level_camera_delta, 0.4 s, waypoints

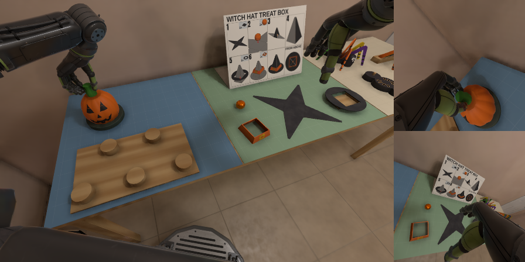R 288 216 375, 0 100 0, 15 0 99, 96, tips 15 -12 123, 21 106 124, 4 106 125, -13 107 122, -28 104 102. L -374 356 471, 0 100 0, 100 0 4, 23, tips 15 -27 126, 21 -67 127, 4 -63 126, -13 -62 122, -28 -62 109. Base. Camera 512, 0 79 62, 100 0 0

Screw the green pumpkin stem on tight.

R500500500500500500500 L499501500500568499485t500490497i499510498m500500499r500505500l500503500 B500500500
